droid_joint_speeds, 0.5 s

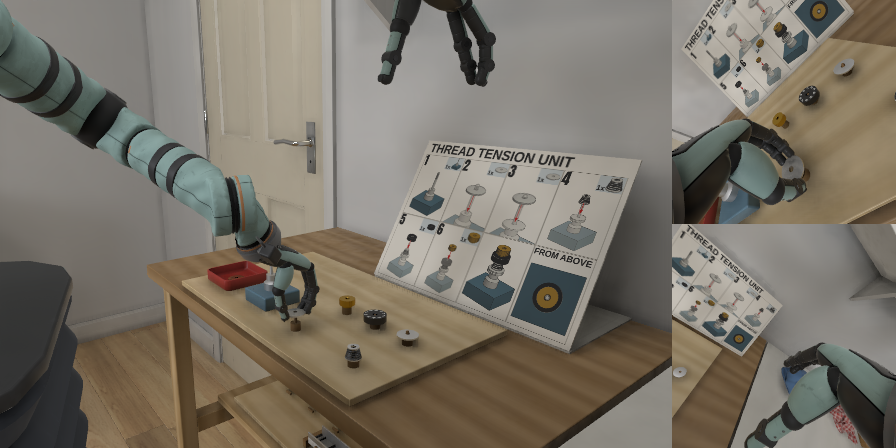R joints 120 32 -99 90 -119 78 -114, 510 38 382, 0 0 -100, 100 0 0, 81, tips 13 -10 103, 18 89 104, 3 89 105. L joints 35 59 -66 108 41 -86 122, 434 291 45, 0 0 -100, -89 -45 0, 26, tips 13 -19 104, 20 -58 105, 5 -58 106. Torso joints 342. Base. Camera 234 -437 367, 33 91 -24, 94 -35 -1

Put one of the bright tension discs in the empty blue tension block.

[0.01, 0.00, 0.00, 0.00, 0.00, 0.00, 0.00, 0.00, 0.000, 0.000, 0.000, 0.000, 0.000, 0.000, 0.000, 0.000, 0.000, 0.07, 0.44, 0.15, 0.31, 0.33, 0.03, -0.13, 0.86, -0.001, -0.004, -0.001, 0.000, 0.003, 0.000, 0.000, 0.003, -0.001, -0.002, 0.000, 0.000, 0.000]
